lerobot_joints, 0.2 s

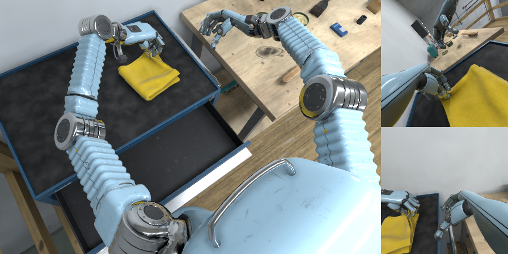R joints 108 13 -148 33 -138 -45 -24, 684 136 1083, -44 52 -73, 85 50 -16, 70, tips 16 46 128, 25 132 127, 7 132 128, -11 133 123, -28 136 106. L joints 45 52 -9 63 83 -71 -44, 639 330 1006, -1 1 -100, -76 64 2, 0, tips 16 -79 126, 26 -92 127, 6 -94 128, -11 -90 123, -27 -93 106. Torso joints 441. Camera 64 152 1709, 41 -1 -91, 17 -98 9
{"right_j1.pos": 107.8, "right_j2.pos": 13.0, "right_j3.pos": -147.6, "right_j4.pos": 33.1, "right_j5.pos": -138.3, "right_j6.pos": -44.7, "right_j7.pos": -23.5, "right_grip.pos": 64, "right_thumb_x.pos": 16.5, "right_thumb_y.pos": 45.7, "right_thumb_z.pos": 127.7, "right_index_x.pos": 25.0, "right_index_y.pos": 131.9, "right_index_z.pos": 127.5, "right_middle_x.pos": 6.6, "right_middle_y.pos": 131.6, "right_middle_z.pos": 127.7, "right_ring_x.pos": -11.2, "right_ring_y.pos": 132.5, "right_ring_z.pos": 122.6, "right_little_x.pos": -27.7, "right_little_y.pos": 135.8, "right_little_z.pos": 105.8, "left_j1.pos": 45.0, "left_j2.pos": 52.4, "left_j3.pos": -9.4, "left_j4.pos": 62.8, "left_j5.pos": 83.1, "left_j6.pos": -70.8, "left_j7.pos": -44.1, "left_grip.pos": 0, "left_thumb_x.pos": 15.7, "left_thumb_y.pos": -79.0, "left_thumb_z.pos": 126.4, "left_index_x.pos": 25.6, "left_index_y.pos": -92.0, "left_index_z.pos": 127.3, "left_middle_x.pos": 6.4, "left_middle_y.pos": -93.8, "left_middle_z.pos": 127.5, "left_ring_x.pos": -11.0, "left_ring_y.pos": -90.5, "left_ring_z.pos": 122.6, "left_little_x.pos": -27.3, "left_little_y.pos": -93.0, "left_little_z.pos": 105.9, "t1.pos": 440.6}

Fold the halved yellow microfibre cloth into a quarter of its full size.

{"right_j1.pos": 107.8, "right_j2.pos": 13.0, "right_j3.pos": -147.6, "right_j4.pos": 33.1, "right_j5.pos": -138.3, "right_j6.pos": -44.7, "right_j7.pos": -23.5, "right_grip.pos": 65, "right_thumb_x.pos": 16.5, "right_thumb_y.pos": 45.4, "right_thumb_z.pos": 127.6, "right_index_x.pos": 24.9, "right_index_y.pos": 132.0, "right_index_z.pos": 127.5, "right_middle_x.pos": 6.6, "right_middle_y.pos": 131.8, "right_middle_z.pos": 127.7, "right_ring_x.pos": -11.1, "right_ring_y.pos": 132.7, "right_ring_z.pos": 122.6, "right_little_x.pos": -27.7, "right_little_y.pos": 136.0, "right_little_z.pos": 105.7, "left_j1.pos": 46.8, "left_j2.pos": 52.5, "left_j3.pos": -9.8, "left_j4.pos": 62.4, "left_j5.pos": 82.8, "left_j6.pos": -71.8, "left_j7.pos": -43.1, "left_grip.pos": 0, "left_thumb_x.pos": 18.7, "left_thumb_y.pos": -102.3, "left_thumb_z.pos": 116.1, "left_index_x.pos": 21.2, "left_index_y.pos": -77.1, "left_index_z.pos": 121.5, "left_middle_x.pos": 5.8, "left_middle_y.pos": -84.9, "left_middle_z.pos": 124.4, "left_ring_x.pos": -11.0, "left_ring_y.pos": -90.7, "left_ring_z.pos": 122.7, "left_little_x.pos": -27.3, "left_little_y.pos": -92.8, "left_little_z.pos": 105.9, "t1.pos": 440.6}
